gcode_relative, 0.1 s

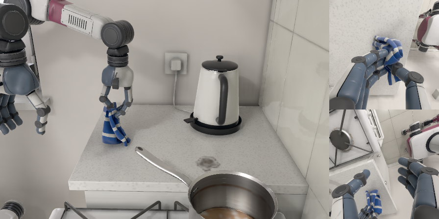R 508 -174 1083, 1 0 -100, -96 27 -1, 60, tips 0 -40 145, 23 38 147, 0 38 147, -23 38 147. L 681 64 1014, -5 0 -100, -100 0 5, 2, tips 0 14 144, 23 -2 145, 0 -6 148, -23 2 145. Camera 843 -807 1416, -2 91 -41, 100 2 0

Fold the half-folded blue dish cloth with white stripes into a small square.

T1 G91 G1 X0.0 Y0.0 Z0.0 A0.0 B0.0 C0.0 S59.8
T2 G91 G1 X1.6 Y0.0 Z-1.2 A-0.2 B2.6 C0.0 S0.0
